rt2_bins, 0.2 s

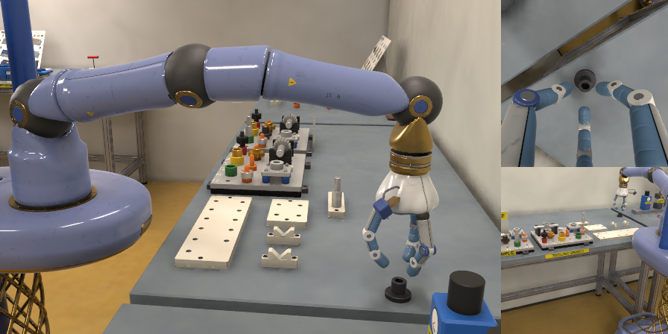R 696 -106 51, 0 0 -100, -51 86 0, 37, tips 0 -26 147, 23 13 146, -23 13 146. Base. Camera 574 -897 446, -14 94 -30, 99 15 -1

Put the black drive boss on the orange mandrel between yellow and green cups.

0 128 128 126 128 128 128 189 128 128 128 128 128 128 128 128 128 128 128 128
